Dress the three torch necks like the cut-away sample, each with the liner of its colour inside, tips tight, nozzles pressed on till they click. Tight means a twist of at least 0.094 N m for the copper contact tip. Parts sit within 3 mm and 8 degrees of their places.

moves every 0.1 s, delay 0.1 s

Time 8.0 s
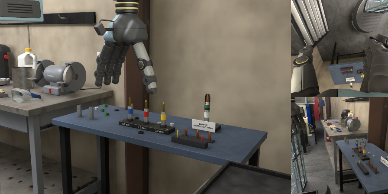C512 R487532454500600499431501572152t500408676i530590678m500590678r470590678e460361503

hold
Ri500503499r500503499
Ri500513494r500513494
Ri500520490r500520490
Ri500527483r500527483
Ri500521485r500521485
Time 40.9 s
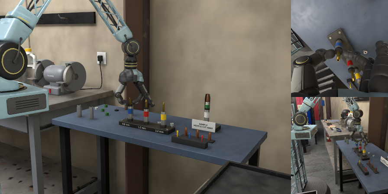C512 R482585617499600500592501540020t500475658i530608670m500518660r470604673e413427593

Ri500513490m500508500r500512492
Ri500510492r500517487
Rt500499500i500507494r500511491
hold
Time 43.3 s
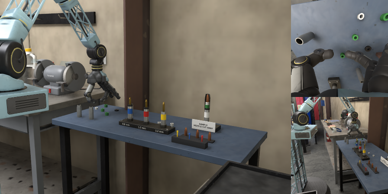C512 R436594670500600499567500574030t500472658i530625657m500525660r470625657e388437616

R511511530501496500500
R508514521
R505515511501499500500
R501515504
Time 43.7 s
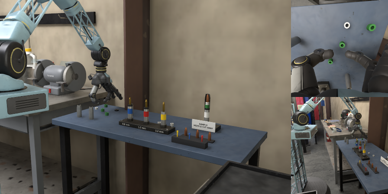C512 R439599681500600499564500577030t500472658i530625657m500525660r470625657e391445622

R501510501
R500505499500500500500
hold
hold
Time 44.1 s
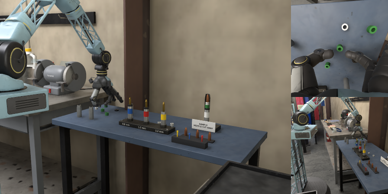C512 R439603681500600500563500577030t500472658i530625657m500525660r470625657e392447623

hold
R500506501
R501513503t500502500m500498499
R501516503t500501500
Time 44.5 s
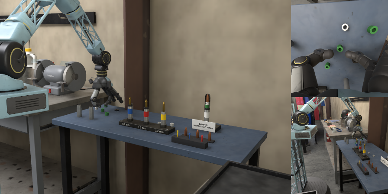C512 R439605682500600500563500577029t500472658i530625657m500525660r470625657e392448624

R501514501t500502499i500497502m500495498r500496504
R500509499t500502500i500499500m500497500r500500501
R500506500t500504500i500501499m500496500
Rm500496501r500501499
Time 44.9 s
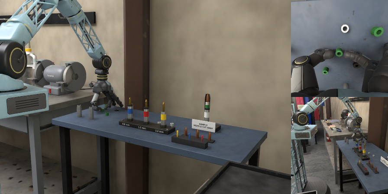C512 R440610682500600500563500577022t500475658i530624657m500520659r470623658e393451626

Rt500504500m500496500
Rt500504500m500496500
Rt500501500m500499500
Rt500500499i500499501m500498499
